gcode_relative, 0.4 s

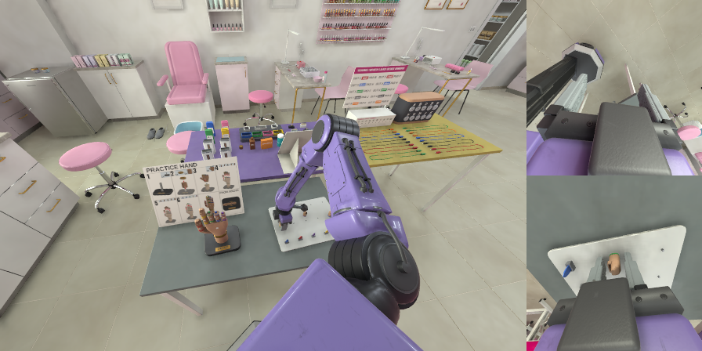R 376 -415 30, 0 0 -100, 88 -48 0, 36. L 298 439 370, 0 0 -100, 99 12 0, 94. Head -42 45. Camera 110 -54 800, 53 -47 -71, -67 -74 0

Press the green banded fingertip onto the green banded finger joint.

T1 G91 G1 X0.2 Y0.1 Z-0.3 A0.0 B0.0 C0.0 S0.0
T2 G91 G1 X-0.1 Y0.0 Z0.0
